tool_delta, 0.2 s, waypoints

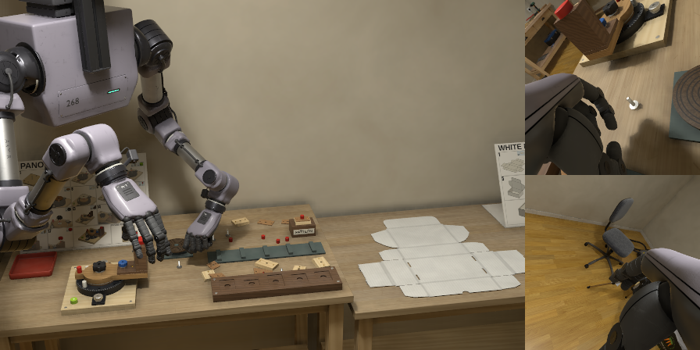R -254 637 1182, 0 100 0, 76 0 -65, 96, tips 15 -12 123, 26 105 124, 5 106 125, -16 106 122, -40 102 103. L -215 997 1786, 0 100 0, 67 0 74, 5, tips 16 -32 108, 22 -61 109, 5 -44 74, -11 -40 66, -27 -37 59. Base. Camera 1879, -1 38 92, 100 2 0

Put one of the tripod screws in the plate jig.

R500500500 L527453499500500499499t500500499i500500500m500500500r500500500l500500500 B500500500
